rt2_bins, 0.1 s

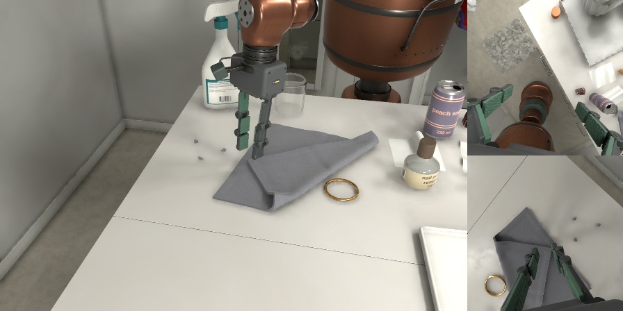R 340 -748 62, 1 -11 -99, -98 -19 1, 32. L 510 -1 273, 0 0 -100, 0 -100 0, 138. Camera 970 -1164 571, -70 42 -58, 52 85 -2

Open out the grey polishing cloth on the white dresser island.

0 128 128 122 128 128 128 195 128 128 128 128 128 128 0
